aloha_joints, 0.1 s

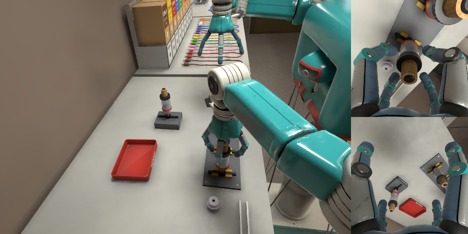R joints 93 29 -50 91 96 -114 -7, 417 -48 256, 0 0 -100, 0 100 0, 126, tips 0 -73 123, 72 0 123, 0 72 123, -72 0 123. L joints 67 71 -56 118 -87 94 -45, 403 288 119, 0 0 -100, -27 -96 0, 55, tips 0 35 123, 34 0 123, 0 -34 123, -34 0 123. Torso joints 458. Base. Camera 425 689 564, 19 -76 -63, -98 -16 -10
[1.169, 1.239, -0.974, 2.060, -1.526, 1.640, -0.782, 0.44, 0.000, 0.035, 0.123, 0.034, 0.000, 0.123, 0.000, -0.034, 0.123, -0.034, 0.000, 0.123, 1.617, 0.503, -0.868, 1.590, 1.671, -1.981, -0.123, 1.00, 0.000, -0.073, 0.123, 0.072, 0.000, 0.123, 0.000, 0.072, 0.123, -0.072, 0.000, 0.123, 0.458, 0.000, 0.000, 0.000]

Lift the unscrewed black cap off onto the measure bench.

[1.192, 1.248, -0.992, 2.060, -1.510, 1.633, -1.264, 0.44, 0.000, 0.034, 0.123, 0.035, 0.000, 0.123, 0.000, -0.034, 0.123, -0.035, 0.000, 0.123, 1.624, 0.502, -0.864, 1.584, 1.676, -1.986, -0.123, 1.00, 0.000, -0.073, 0.123, 0.072, 0.000, 0.123, 0.000, 0.072, 0.123, -0.072, 0.000, 0.123, 0.455, 0.000, 0.000, 0.000]
